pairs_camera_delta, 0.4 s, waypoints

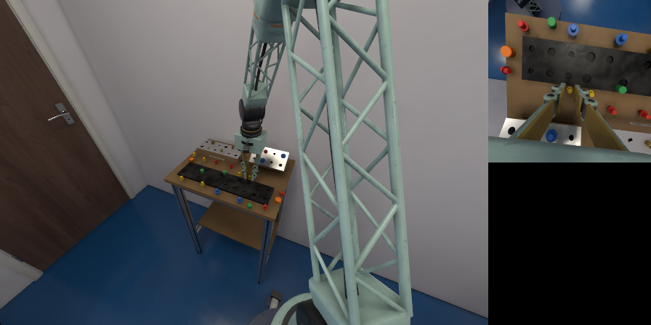R 29 61 882, 0 78 63, -91 -25 32, 24. Base. Head -21 39. Camera 1523, 0 -78 -63

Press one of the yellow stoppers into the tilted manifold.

position x=+0 y=+0 z=+0 grip=-13 | head pan=+0.1 tilt=+0.0
